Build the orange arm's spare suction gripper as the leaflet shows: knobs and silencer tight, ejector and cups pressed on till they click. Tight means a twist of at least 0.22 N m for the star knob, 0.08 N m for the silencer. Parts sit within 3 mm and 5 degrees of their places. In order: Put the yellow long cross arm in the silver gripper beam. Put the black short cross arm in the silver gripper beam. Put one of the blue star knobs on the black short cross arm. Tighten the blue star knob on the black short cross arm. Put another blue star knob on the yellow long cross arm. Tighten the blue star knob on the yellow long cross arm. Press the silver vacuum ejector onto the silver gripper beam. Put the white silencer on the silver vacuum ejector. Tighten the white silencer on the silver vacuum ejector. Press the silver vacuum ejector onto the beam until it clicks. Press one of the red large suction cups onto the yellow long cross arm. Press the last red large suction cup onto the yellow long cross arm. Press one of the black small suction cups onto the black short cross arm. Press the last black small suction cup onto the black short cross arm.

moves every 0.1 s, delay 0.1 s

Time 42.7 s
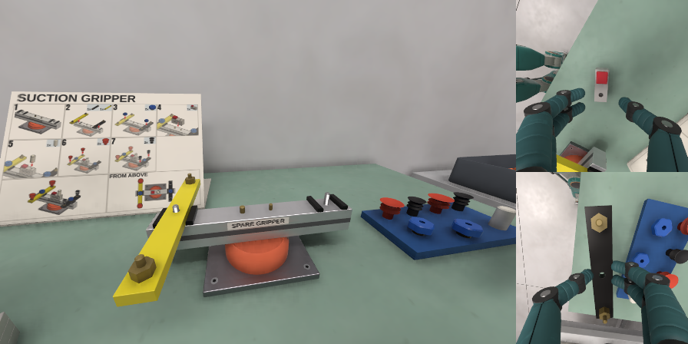C520 R599531296500600500454500589024t500480645i512520646m488520646e637437243 L435534274499600500432500574048t500533646i512468647m488468647e383471220 E476520

R471495509500483500500
R471495510500483500500
R471496510500483500500t500524490i500480493m500479492
R472496511500483501500
R472495511500483501500
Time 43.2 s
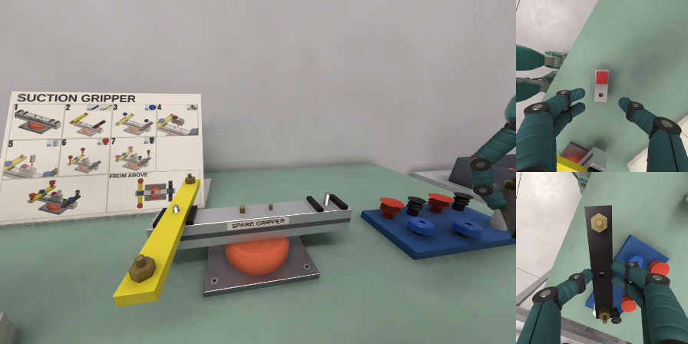C520 R584529300501600500431501572024t500479645i512520646m488520646e637441254 L435534274499600500432500574048t500533646i512468647m488468647e383471220 E476520

R471495510500483500500
R471495509500483500500
R472496510500483500500
R472497510500483500500
R472497510500483501500
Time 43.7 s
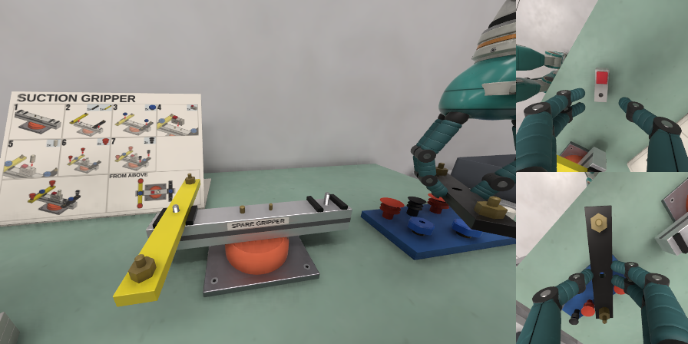C520 R569527306500600500411501546024t500479645i512520646m488520646e634449271 L435534274499600500432500574048t500533646i512468647m488468647e383471220 E476520

R472497510500483501500
R472497509500483500500
R471496509500482500500
R471495510501482500500e479509527
R471496510501483500500e476507526
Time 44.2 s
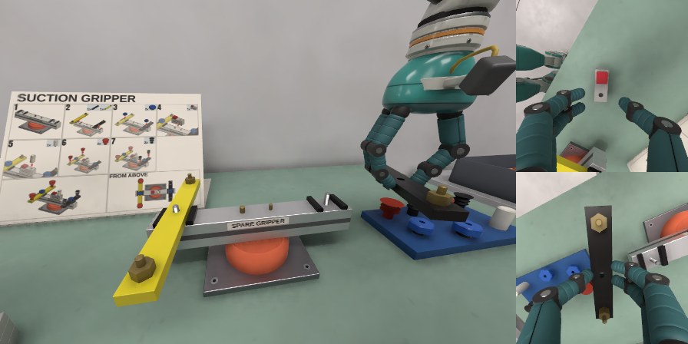C520 R554525311500600499401500515024t500479645i512520646m488520646e626457288 L435534274499600500432500574048t500533646i512468647m488468647e383471220 E476520

R470497510500483500500
R468499510500484500500
R469503507500487500500
R473507502500490500500
R478510499
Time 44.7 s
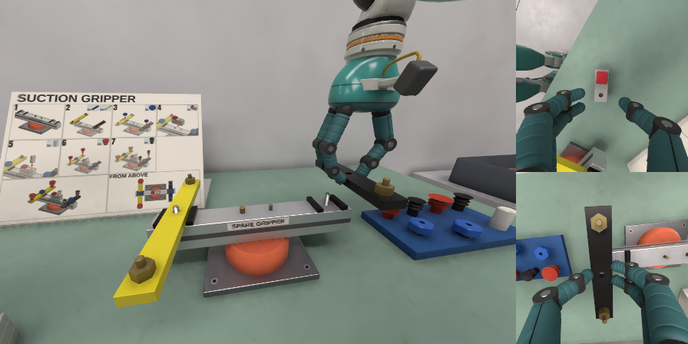C520 R537525316501600500401500487024t500479645i512520646m488520646e612462301 L435534274499600500432500574048t500533646i512468647m488468647e383471220 E476520

R483511497
R491507498
R497502499500500501500
hold
hold
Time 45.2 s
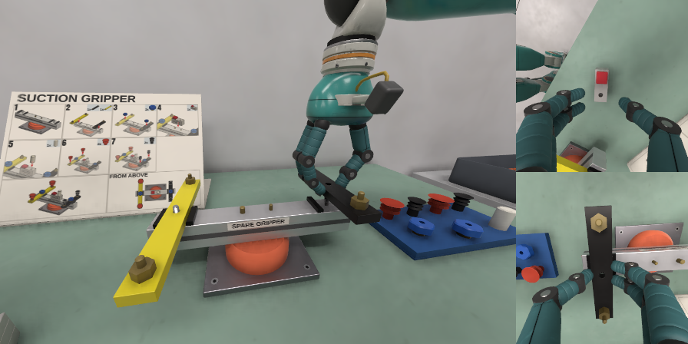C520 R531529315500600500401500484024t500479645i512520646m488520646e605466306 L435534274499600500432500574048t500533646i512468647m488468647e383471220 E476520

hold
R500501500
R500503500
hold
R501501499
R500502499
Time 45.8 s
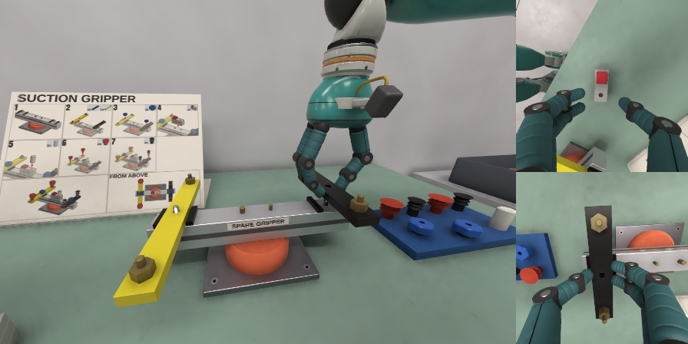C520 R531530315500600500401500484024t500479645i512520646m488520646e605467306 L435534274499600500432500574048t500533646i512468647m488468647e383471220 E476520

R500502500
R499502500
R500502500
R500502500
R500501500
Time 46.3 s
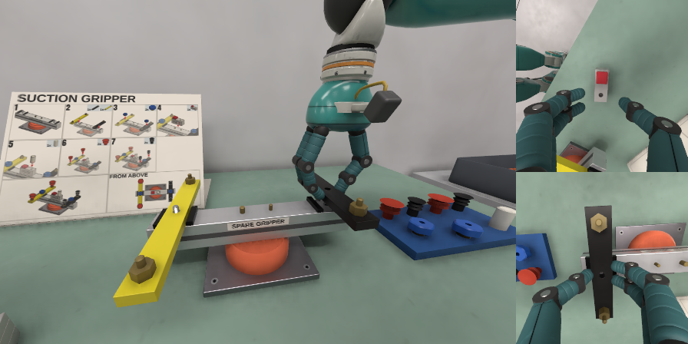C520 R531531315500600500401500484024t500479645i512520646m488520646e605467306 L435534274499600500432500574048t500533646i512468647m488468647e383471220 E476520

R500501500
hold
hold
hold
R500501500
R500502500
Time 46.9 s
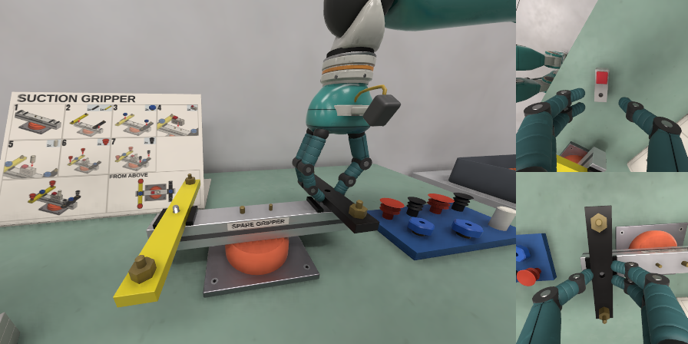C520 R531532315500600500401500484024t500479645i512520646m488520646e605468306 L435534274499600500432500574048t500533646i512468647m488468647e383471220 E476520

R500503500
R500503500
R500503500
R500503500
hold
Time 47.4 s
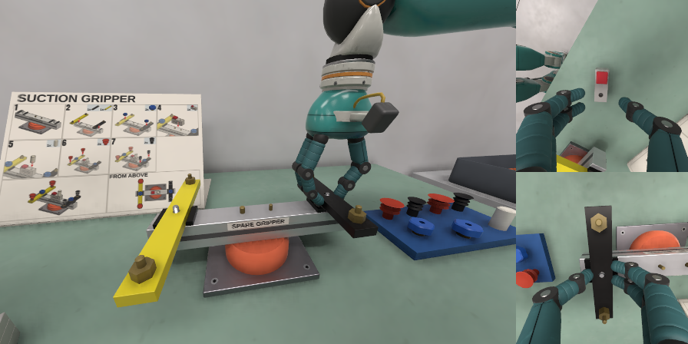C520 R531534315500600500401500484024t500479645i512520646m488520646e605468306 L435534274499600500432500574048t500533646i512468647m488468647e383471220 E476520

hold
R500503500t500512496i500490497m500489497
Rt500499500i500499500m500499500
Rt500498500i500501500m500502500
Rt500498500i500503500m500503500
Rt500497500i500504500m500504500
Rt500492500i500509500m500509500
Rt500486500i500515500m500515500
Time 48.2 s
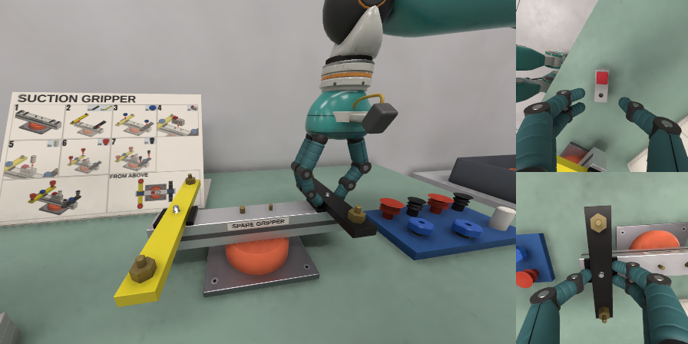C520 R531534315500600500401500484028t500477645i512522646m488522646e605469306 L435534274499600500432500574048t500533646i512468647m488468647e383471220 E476520

Ri500517501m500517501
R500502499t500494501i500514501m500514501
Ri500503500m500503500
Rt500501500i500497500m500497500
Rt500501500
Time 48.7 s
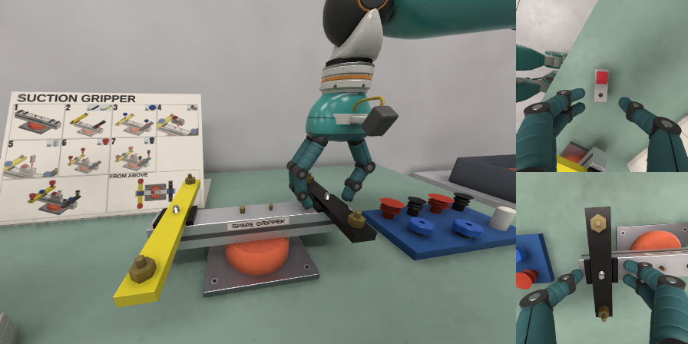C520 R531534315500600500401500484057t500464646i512538646m488538646e605469306 L435534274499600500432500574048t500533646i512468647m488468647e383471220 E476520

hold
hold
hold
R500491500t500501500
R501482500t500504500i500497500m500497500
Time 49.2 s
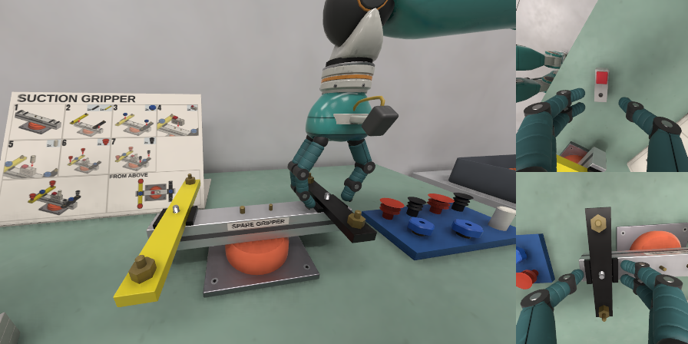C520 R531534315500600500401500484053t500465646i512535647m488534647e605469306 L435534274499600500432500574048t500533646i512468647m488468647e383471220 E476520

R505477501t500501500i500499500m500499500
R511478500i500499500m500499500
R522484502
R533493503
R539499502
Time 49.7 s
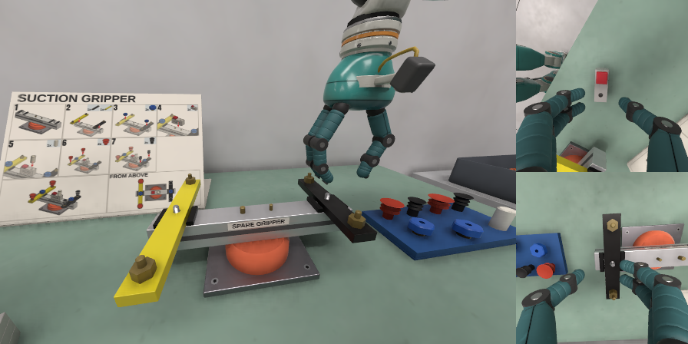C520 R538524315500600500401500484050t500466646i512533647m488533647e610463302 L435534274499600500432500574048t500533646i512468647m488468647e383471220 E476520

R541502501
R541503500
R540503501
R538505502
R536508502
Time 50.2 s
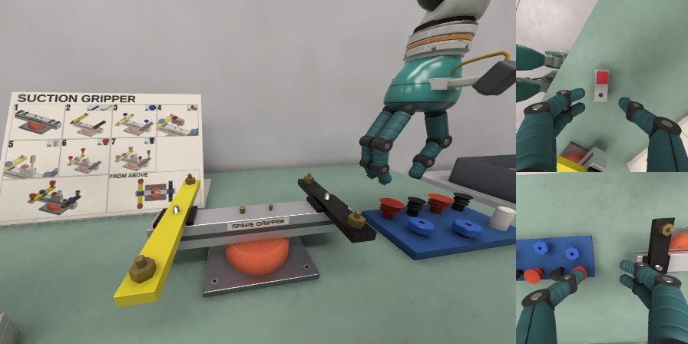C520 R560525316500600500401500484050t500466646i512533647m488533647e626457287 L435534274499600500432500574048t500533646i512468647m488468647e383471220 E476520

R531514502
R525521501
R518529501500501499500
R514532501500502499500
R509529501
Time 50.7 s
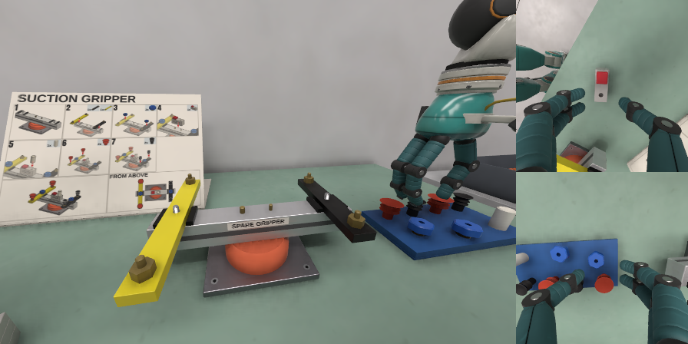C520 R574536317500600499401500485050t500466646i512533647m488533647e632453277 L435534274499600500432500574048t500533646i512468647m488468647e383471220 E476520

R506521501
R503512501
hold
hold
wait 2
R500502500t500502500i500499500m500499500
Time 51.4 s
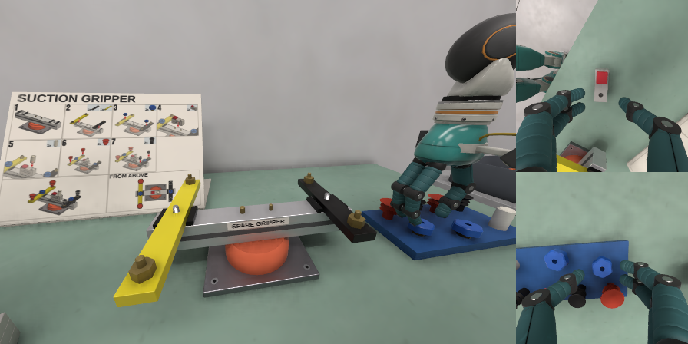C520 R576544317500600499401500486050t500466646i512533647m488533647e632456278 L435534274499600500432500574048t500533646i512468647m488468647e383471220 E476520

R500504500t500508498i500494499m500494499
R499507500500501501500t500502500i500498500m500498500
R499508500501501501500t500508498i500493499m500493499
R500509500t500499501i500500501m500500501
R501509499
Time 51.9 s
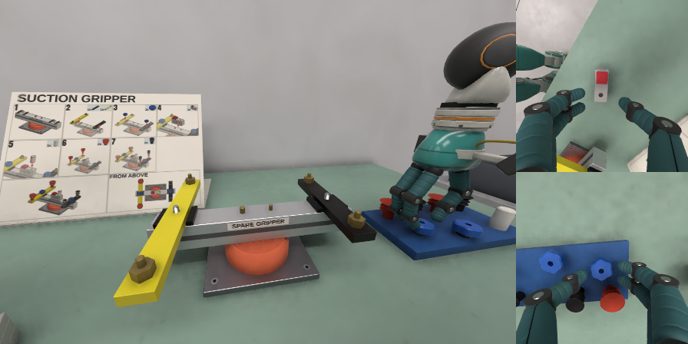C520 R576546317500600500401500486042t500471645i512530646m488530646e632457279 L435534274499600500432500574048t500533646i512468647m488468647e383471220 E476520

R501508500i500502500
R500505500
R499503500t500499500
hold
hold
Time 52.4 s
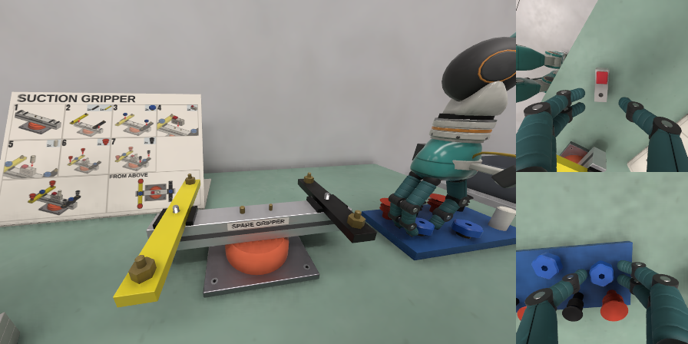C520 R576550317499600500401500486043t500470646i512530646m488530647e632458279 L435534274499600500432500574048t500533646i512468647m488468647e383471220 E476520

Rt500505500i500496500m500495499
Rm500494499
Rt500505500
Rt500505500i500496500m500495500
Rt500505500i500496500m500496500
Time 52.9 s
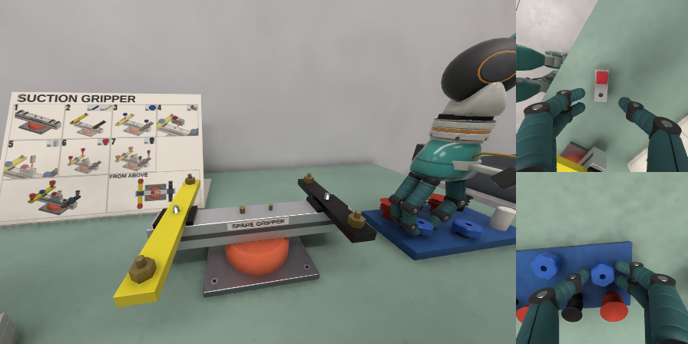C520 R576550317499600500401500486034t500475646i512526646m488524646e632458280 L435534274499600500432500574048t500533646i512468647m488468647e383471220 E476520

Rt500502500i500496500m500496500
Rt500499500i500496501m500501500
Rt500506498i500498499m500497499
Rt500516494i500491497m500489497
Rt500525490i500485494m500482494
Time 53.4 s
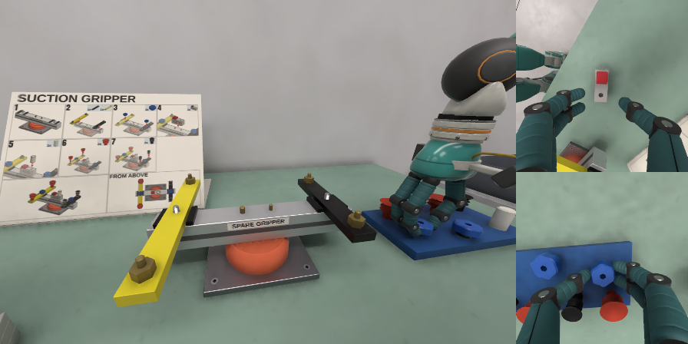C520 R576550317499600500401500486029t500478645i512523646m488523646e632458280 L435534274499600500432500574048t500533646i512468647m488468647e383471220 E476520

Rt500518493i500487496m500485495
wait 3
Ri500487496
hold
hold
R500498500
R500496500
R500493500
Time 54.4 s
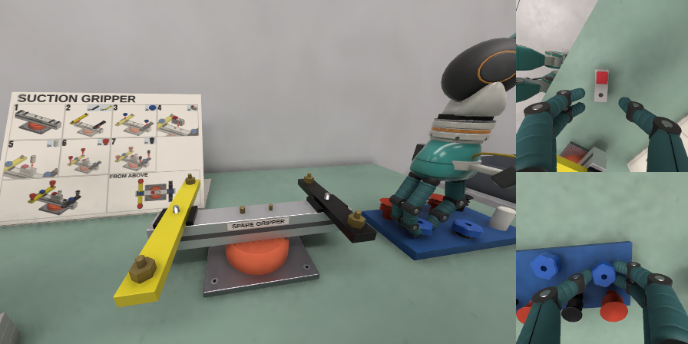C520 R576550317499600500401500486027t500479645i512523646m488523646e632458279 L435534274499600500432500574048t500533646i512468647m488468647e383471220 E476520

R500490500
R500486501500497500500
R500483501500493499500
R500484501499488499500
R499487500499484500500
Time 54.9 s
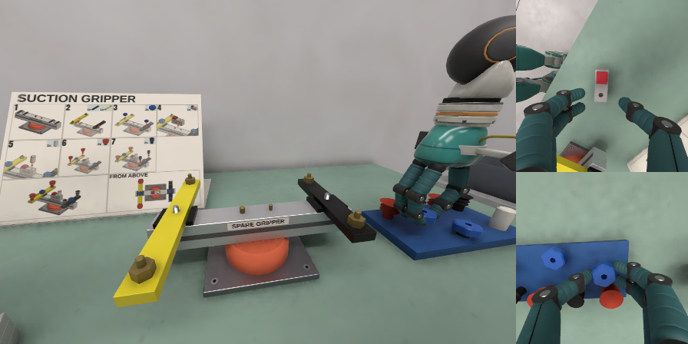C520 R576543317500600501402500482027t500479645i512523646m488523646e633456278 L435534274499600500432500574048t500533646i512468647m488468647e383471220 E476520

R497488500500482500500
R497487499500481500500
R496485499500482500500
R496483500500482500500
R495482500500481500500
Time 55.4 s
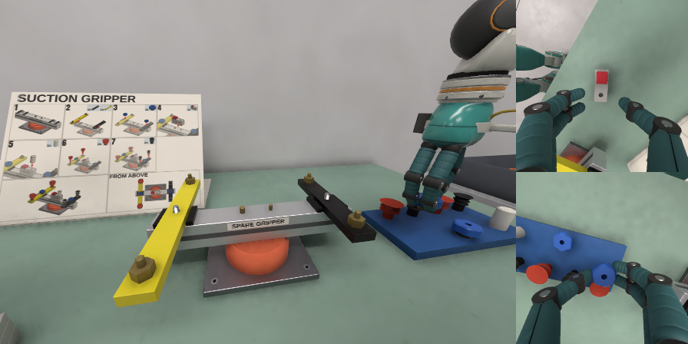C520 R575536317500600500413500451027t500479645i512523646m488523646e633454276 L435534274499600500432500574048t500533646i512468647m488468647e383471220 E476520

R494482499500481500500
R493484499500482500500
R492487499500482500500
R492490499499482500500
R492491498499481500500
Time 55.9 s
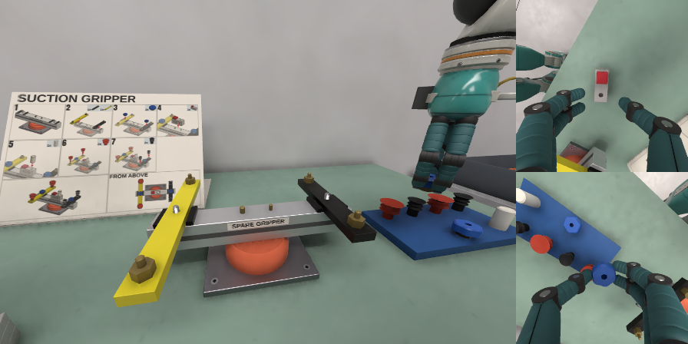C520 R571527317500600500438500422027t500479645i512523646m488523646e632453277 L435534274499600500432500574048t500533646i512468647m488468647e383471220 E476520

R492491499500481500500
R490492499500482500500
R489494499500482500500
R489496500500482500500e495501508
R488497500500482500500e494500509
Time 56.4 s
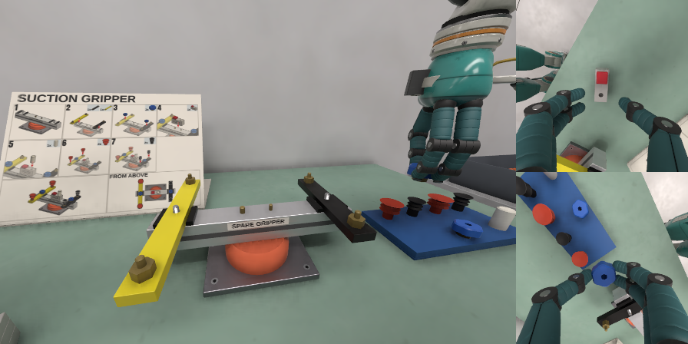C520 R566523316500600500465500406027t500479645i512523646m488523646e631454280 L435534274499600500432500574048t500533646i512468647m488468647e383471220 E476520

R486497500500482500500
R486498500500481500500
R485500500500481500500
R484500499500482500500
R483501499500482500500t500516494i500486495m500485495
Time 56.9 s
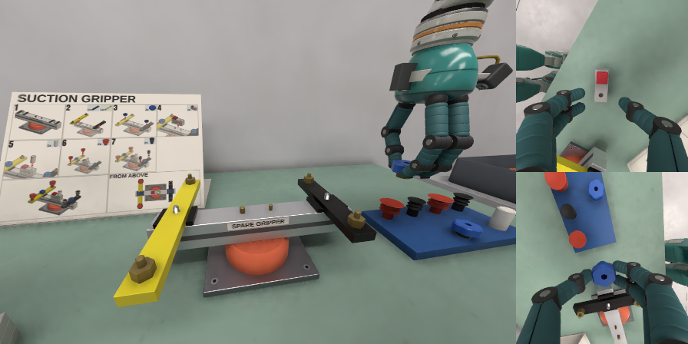C520 R559522316500600500499500400027t500479645i512523646m488523646e627455286 L435534274499600500432500574048t500533646i512468647m488468647e383471220 E476520

R483502499500481500500
R482501500500481500500
R482501500500482500500
R482500500500482500500
R482500500500482501500
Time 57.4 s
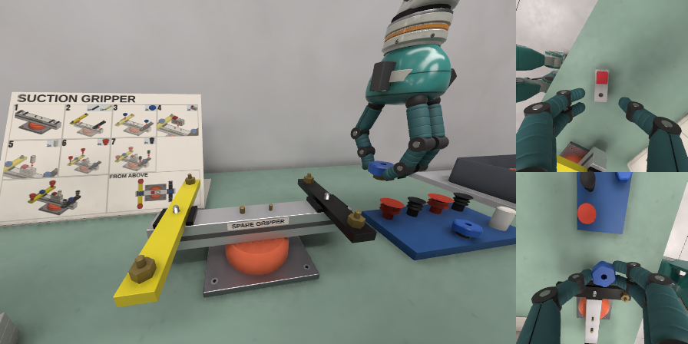C520 R550522316501600500533500406027t500479645i512522646m488522646e621459293 L435534274499600500432500574048t500533646i512468647m488468647e383471220 E476520

R482501500500481501500
R481502500500481500500
R480502500500482500500
R480503500501482500500e483504513
R480503499501482500500
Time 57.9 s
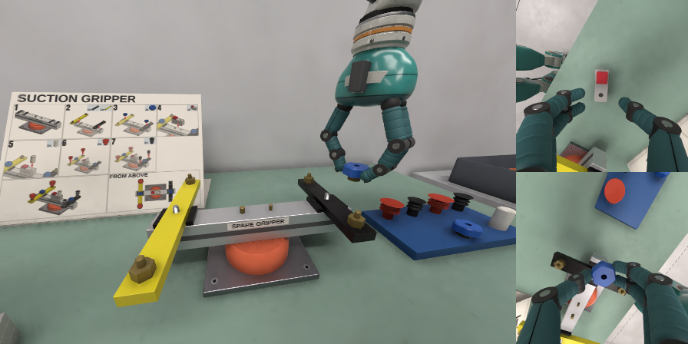C520 R538523316500600500566500425027t500479645i512522646m488522646e611464302 L435534274499600500432500574048t500533646i512468647m488468647e383471220 E476520

R482502499500482500500
R486502500500482500500
R491503500500482500500
R496505499500482500500
R498506499500485500500
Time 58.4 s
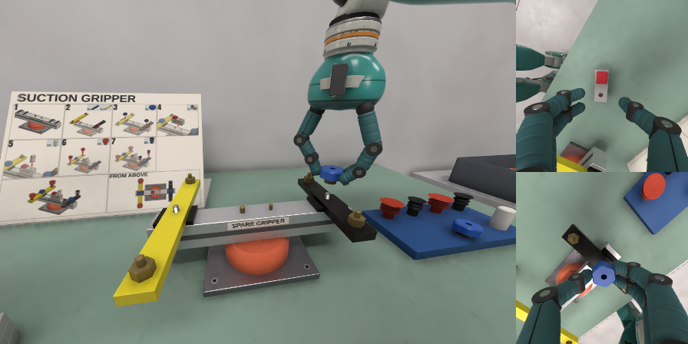C520 R531524315500600500586500449027t500479645i512522646m488522646e605466306 L435534274499600500432500574048t500533646i512468647m488468647e383471220 E476520

R499505500500489500500
hold
hold
hold
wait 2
R501502500
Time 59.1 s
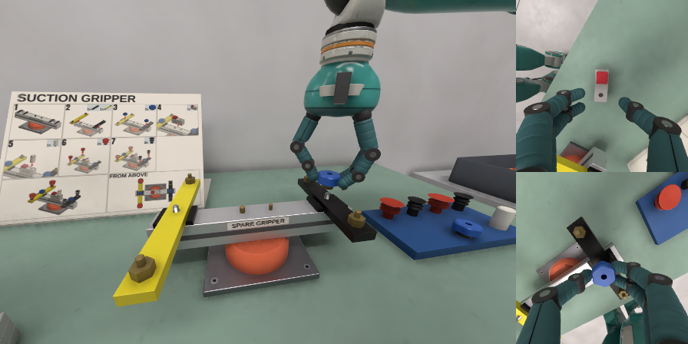C520 R531526315500600500593500464027t500479645i512522646m488522646e605467307 L435534274499600500432500574048t500533646i512468647m488468647e383471220 E476520

R502504500
R501504500
R500503500
R499503500
R500503500
